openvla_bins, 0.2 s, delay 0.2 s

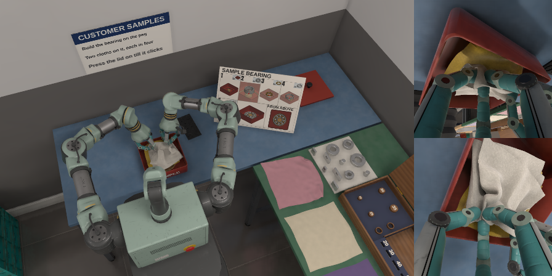R -192 19 1752, -14 78 61, -93 11 -36, 4, tips 0 -12 144, 8 2 142, -8 6 143. L -268 43 1735, 37 60 71, 13 -79 60, 2, tips 0 10 143, 7 -3 143, -9 -4 143. Base. Camera 1560, 1 -54 -84

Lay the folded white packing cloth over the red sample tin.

128 128 128 128 128 128 23 128 111 134 146 138 137 109 139 138 129 128 129 128 128 128 22 128 145 134 147 117 138 110 117 138 128 128 128
